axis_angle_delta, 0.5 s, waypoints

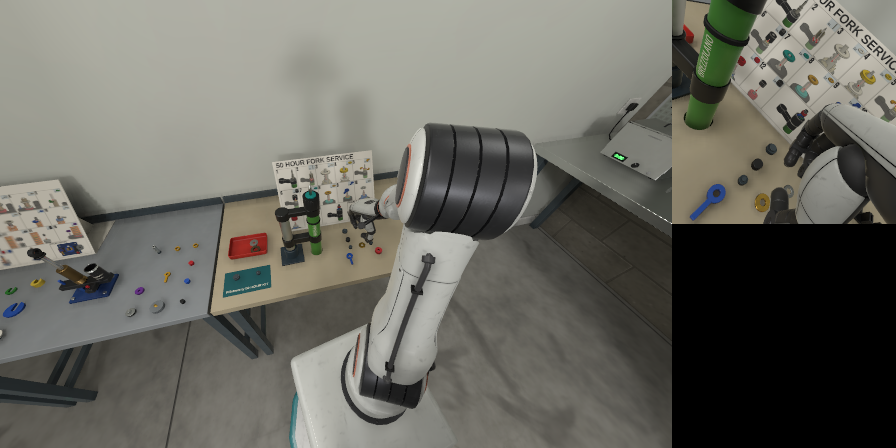R 506 -184 842, 0 1 -100, 99 10 0, 18, tips 24 39 155, 24 95 157, 9 62 105, -14 57 94, -31 55 85. Base. Head -23 48. Camera 14 125 1521, 62 -26 -74, -39 -92 0

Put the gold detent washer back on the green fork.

position: -0.5 -1.6 -6.8; rotation: -0.74 -0.30 0.60 0.9; thumb: 0.0 0.0 0.0; index: 0.0 0.0 0.0; middle: 0.0 0.0 0.0; little: 0.0 0.0 0.0
base: 0.0 0.0 0.0
